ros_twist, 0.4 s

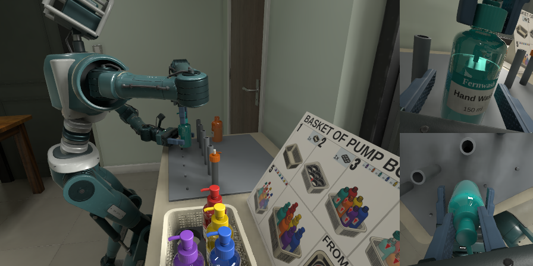R 334 -222 978, 0 0 -100, -69 -73 0, 31. L 339 -228 895, 52 -86 0, -86 -52 0, 80. Base. Camera -114 -1010 1241, 52 78 -34, 82 -57 -4

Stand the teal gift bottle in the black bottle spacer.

right_twist: {linear: {x: -0.029, y: -0.045, z: 0.162}, angular: {x: 0.00, y: 0.00, z: 0.09}}
right_gripper: {position: 0.000}
left_twist: {linear: {x: 0.000, y: 0.000, z: 0.000}, angular: {x: 0.00, y: 0.00, z: 0.00}}
left_gripper: {position: 0.080}
cmd_vel: {linear: {x: 0.000, y: 0.000}, angular: {z: 0.000}}
